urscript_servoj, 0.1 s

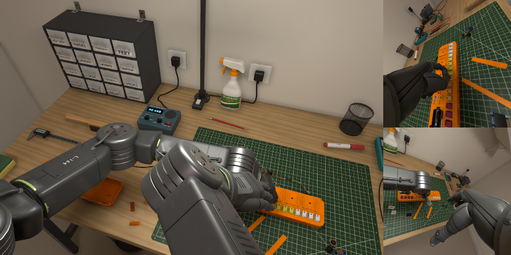R joints 126 6 -99 98 -92 81 -88, 464 88 330, 0 0 -100, 100 0 0, 81, tips 13 -10 103, 18 89 104, 3 90 105, -11 90 102, -24 88 86. L joints 68 37 -73 82 56 -66 34, 619 167 70, -14 3 -99, -97 21 14, 0, tips 27 -65 80, 24 -92 102, 4 -34 54, -9 -32 50, -19 -32 46. Torso joints 697. Camera 315 -67 757, 29 61 -74, 90 -44 -2
servoj([2.1991, 0.1051, -1.7295, 1.7150, -1.6128, 1.4153, -1.5277]) # right
rq_move(0) # right
set_thumb([0.013, -0.010, 0.103]) # right
set_index([0.018, 0.089, 0.104]) # right
set_middle([0.003, 0.090, 0.105]) # right
set_ring([-0.011, 0.090, 0.102]) # right
set_little([-0.024, 0.088, 0.086]) # right
servoj([1.1850, 0.6389, -1.2791, 1.4322, 0.9849, -1.1499, 0.5943]) # left
rq_move(255) # left
set_thumb([0.027, -0.065, 0.080]) # left
set_index([0.024, -0.092, 0.102]) # left
set_middle([0.004, -0.034, 0.054]) # left
set_ring([-0.009, -0.032, 0.050]) # left
set_little([-0.019, -0.032, 0.046]) # left
set_torso([0.697])

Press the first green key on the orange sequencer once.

servoj([1.1751, 0.6321, -1.2821, 1.4232, 0.9754, -1.1383, 0.5965]) # left
set_thumb([0.027, -0.066, 0.080]) # left
set_middle([0.004, -0.033, 0.055]) # left
set_ring([-0.008, -0.031, 0.050]) # left
